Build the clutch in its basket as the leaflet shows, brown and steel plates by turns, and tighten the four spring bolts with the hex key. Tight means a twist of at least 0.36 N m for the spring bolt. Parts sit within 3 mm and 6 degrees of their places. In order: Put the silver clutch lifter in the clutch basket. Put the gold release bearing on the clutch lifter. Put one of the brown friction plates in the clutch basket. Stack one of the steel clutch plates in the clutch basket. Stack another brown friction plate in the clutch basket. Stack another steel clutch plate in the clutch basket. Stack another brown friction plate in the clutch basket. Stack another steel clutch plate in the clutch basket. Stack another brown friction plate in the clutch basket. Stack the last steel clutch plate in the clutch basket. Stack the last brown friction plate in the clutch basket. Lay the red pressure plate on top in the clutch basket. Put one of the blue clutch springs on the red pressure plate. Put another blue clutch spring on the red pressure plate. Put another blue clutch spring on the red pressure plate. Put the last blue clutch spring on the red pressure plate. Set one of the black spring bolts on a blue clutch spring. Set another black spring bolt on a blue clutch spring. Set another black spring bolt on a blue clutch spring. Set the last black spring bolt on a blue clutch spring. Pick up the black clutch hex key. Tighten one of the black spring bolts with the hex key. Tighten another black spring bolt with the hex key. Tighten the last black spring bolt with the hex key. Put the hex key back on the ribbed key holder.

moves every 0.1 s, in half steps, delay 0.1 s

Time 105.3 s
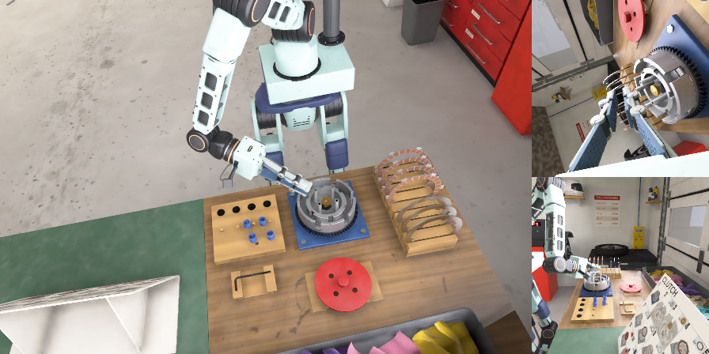C551 R496689386582534455474594524014e475585433

R574474424531526525500
R575474440531526527500
R575478460533526527500
R577478476533528527500
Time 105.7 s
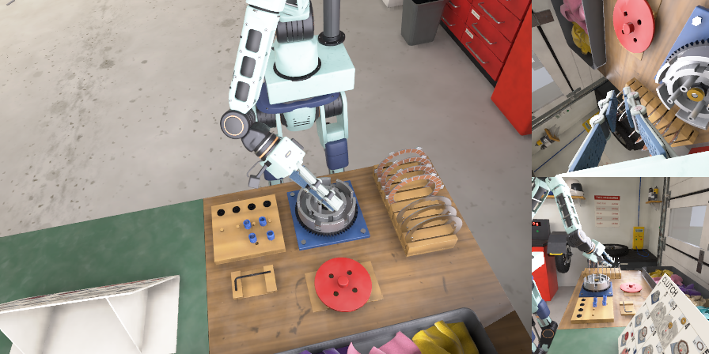C551 R511684372565560453465578551014e497568444

R576480494531528527500e570460576
R576480512531526525500e562468572
R575484528531524525500e556476565
R571488540529524525500
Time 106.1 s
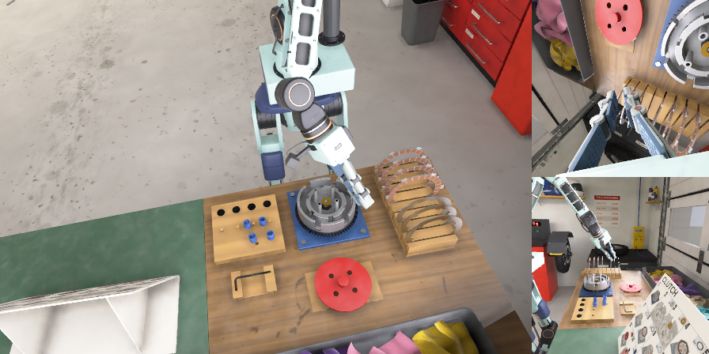C551 R527679374543581460464556575014e512559460

R573492556529526525500
R574494574531526523500
R576494590531526525500
R570496600529524523500
